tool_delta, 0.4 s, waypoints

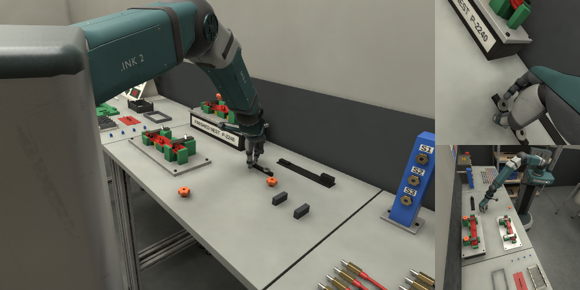R 134 438 831, 0 100 0, 49 0 87, 20, tips 15 23 124, 16 71 126, 7 44 74. Base. Camera 445, 1 42 91, 100 -3 0

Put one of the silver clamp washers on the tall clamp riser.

R499502499500500500492t500505500i499495500m499500500 B500500500
